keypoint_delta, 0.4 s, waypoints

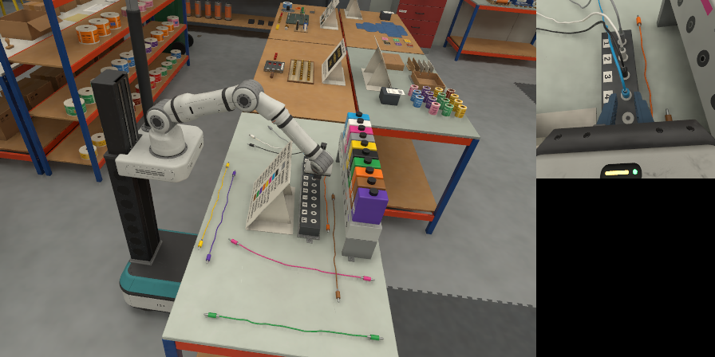R 277 965 1270, 7 76 64, 99 0 -12, 27. Base. Camera 1066, 4 62 78, 100 -7 0

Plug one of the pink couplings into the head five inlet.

R492338483485516476480532458 B500500500
